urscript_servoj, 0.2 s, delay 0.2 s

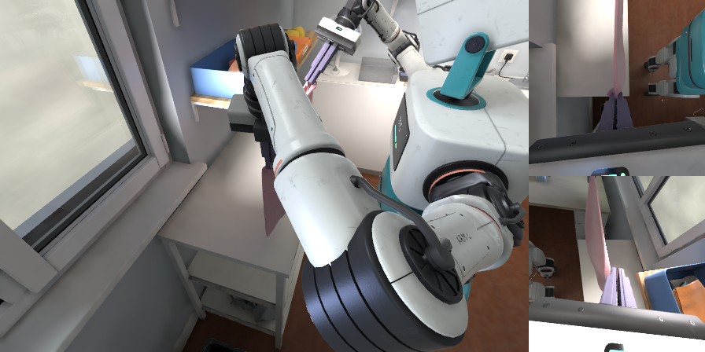R joints 100 78 -58 120 -61 81 -24, 396 -222 1234, 39 55 -74, 91 -32 24, 4. L joints 130 51 -100 107 -52 87 -24, 394 157 1193, 5 -29 -95, -99 -13 -1, 3. Torso joints 402. Base. Camera 254 578 1545, 27 -70 -66, -94 -34 -2
servoj([1.7433, 1.3655, -1.0102, 2.1013, -1.0689, 1.4209, -0.4225]) # right
rq_move(247) # right
servoj([2.2775, 0.8872, -1.7458, 1.8672, -0.9133, 1.5224, -0.4219]) # left
rq_move(249) # left
set_torso([0.402])
set_base([0.000, 0.000, 0.0000])

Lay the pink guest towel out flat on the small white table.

servoj([1.7323, 1.3794, -1.0113, 2.1017, -1.0576, 1.4216, -0.4676]) # right
rq_move(253) # right
servoj([2.2812, 0.8670, -1.7410, 1.8505, -0.9050, 1.5470, -0.4301]) # left
rq_move(255) # left
set_base([0.000, 0.000, 0.0004])
